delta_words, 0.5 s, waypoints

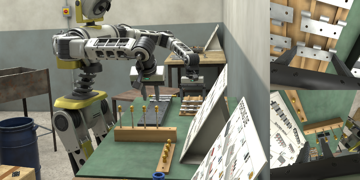R 41 306 1256, 10 85 52, -98 0 19, 33. L 271 480 1847, 0 100 0, -98 0 21, 100. Base. Camera 511, -1 22 98, 100 5 0

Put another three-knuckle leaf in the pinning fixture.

R right 0 tipaway 0 L left 44 up 47 near 23 tipaway 0 close 9 B500500500
